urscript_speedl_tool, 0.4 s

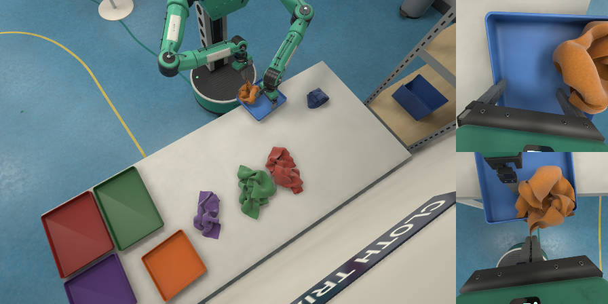R 82 1176 904, 20 95 -23, -75 0 -66, 2. L 205 1217 771, 1 100 -2, -52 2 85, 108. Base. Camera 2015, -1 94 35, 100 1 0

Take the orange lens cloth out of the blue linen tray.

speedl(in_tool([0.076, 0.012, 0.025, 0.00, 0.38, 0.00]), a=5) # right
rq_move(255) # right
speedl(in_tool([0.000, -0.003, -0.008, -0.08, 0.00, 0.00]), a=5) # left
rq_move(5) # left
set_base([0.000, 0.000, 0.000])
